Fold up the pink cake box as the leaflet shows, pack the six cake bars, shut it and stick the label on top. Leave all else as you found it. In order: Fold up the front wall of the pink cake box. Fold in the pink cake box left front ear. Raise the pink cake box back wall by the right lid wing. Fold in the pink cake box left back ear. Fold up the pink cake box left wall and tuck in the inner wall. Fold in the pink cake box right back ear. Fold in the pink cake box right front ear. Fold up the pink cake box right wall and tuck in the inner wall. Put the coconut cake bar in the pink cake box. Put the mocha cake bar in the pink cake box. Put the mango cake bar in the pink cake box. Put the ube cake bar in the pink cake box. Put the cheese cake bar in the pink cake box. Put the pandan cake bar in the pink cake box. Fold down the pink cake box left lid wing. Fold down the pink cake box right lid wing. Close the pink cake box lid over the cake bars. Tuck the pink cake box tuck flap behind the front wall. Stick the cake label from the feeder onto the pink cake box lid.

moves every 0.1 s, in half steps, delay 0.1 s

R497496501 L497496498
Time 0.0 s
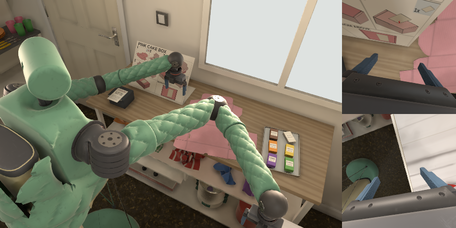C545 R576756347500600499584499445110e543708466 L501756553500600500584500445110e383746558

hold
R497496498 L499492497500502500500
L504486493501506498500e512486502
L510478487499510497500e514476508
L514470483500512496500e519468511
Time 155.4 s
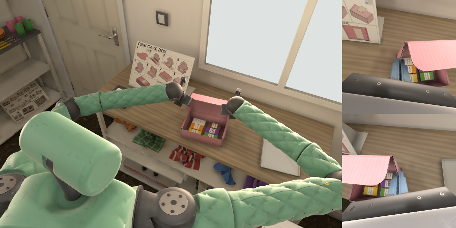C545 R570743494516577562598498479002e627688352 L518744513531576557587502450002e378716469

R475512483523542499500 L507516471516454484500
R479516476527524494500 L499520469523474485500e521534488
R483518471531508492500 L491522468530490487500e496530491
R485520469533502488500 L486526468533498488500e486532490
R488520472533500488500 L487526473533500488500e488534489
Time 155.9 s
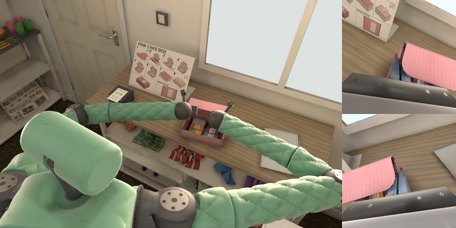C545 R565748487536556575589504454002e627694352 L519749505523555580597495476002e380724467

R489524476534500487500 L488528474536500488500e489534488
R490526478534500487500 L490528478534500487500e494534487
R489528481534500487500 L491528479534500487500e497534488
R492528484533496485500 L491528482534502490500e499532488
R493526486528494484500 L492526484532504493500e498524489
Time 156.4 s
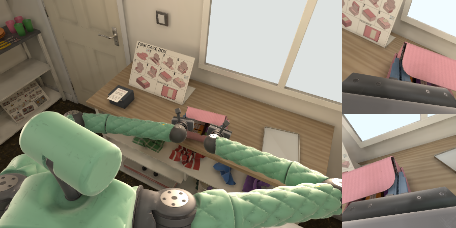C545 R563755483540527587590508456002e626701350 L517755500528527592596492473002e376732464

R494524484522494483500 L491522487529508497500e496516493
R495514489514494488500 L493514490519506499500e499508496
hold
R496498498
hold
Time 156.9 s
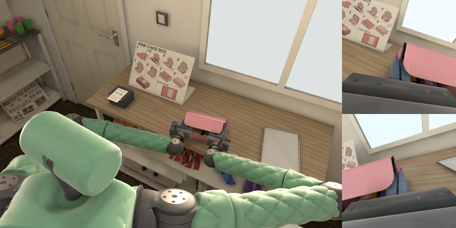C545 R563759480538511592592505461002e626704350 L516760498532511594595495468002e374733463

R496498498498500501520
hold
hold
hold
hold
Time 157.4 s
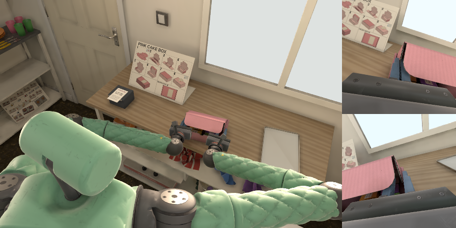C545 R563759480538511592592505461022e626704350 L516760498532511594595495468002e374733463

R493494486
R486492471
R483492461
R482492459500500500506
R503492465
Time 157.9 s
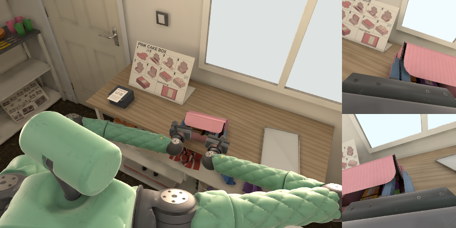C545 R560759473538512592592505461022e627703346 L516760498532511594595495468002e375733463

R531492470495498503513
R549494477479494516500
R550492481462488533506
R544486490455486537500
R534482501460486534500
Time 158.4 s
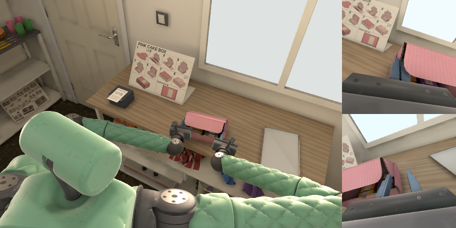C545 R570758468530534589593512464041e630690328 L516760498532511594595495468002e374733463

R530482509463488532506
R523484516467488529500
R517484522468490528500
R515482526468490528507 L497498499
R514482524468490528500
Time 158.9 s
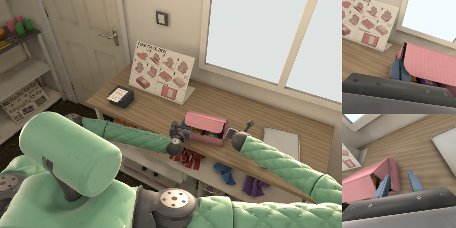C545 R577754473507566575591527468054e630684323 L516760498532511594595496468002e374733463

R511482524467490527500
R509482525467490527500
R512480528465488530506
R513478530462488533500
R503476537463482534518e494514588 L497498499500500500500
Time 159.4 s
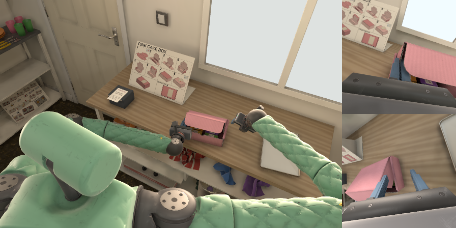C545 R582750480481584551585540466060e630686334 L516760498532511594595496468002e374733463

R467488551483460525500e489520599 L497498499
R436498566506440520518e484528609
R421506569516432516500
R423504568518432517514
R422508566518430517500
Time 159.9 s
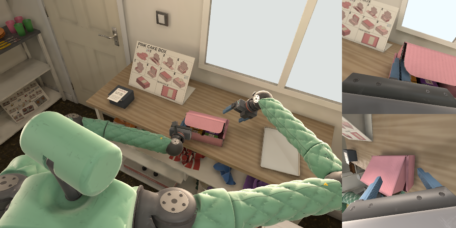C545 R570749496447580528584555503106e625692359 L516760498532510594595496468002e374733463

R422518564518434517500
R424536548513450513500
R428552529508466509500e458546585
R454540507
R482518495503496501500 L499498498500500500520
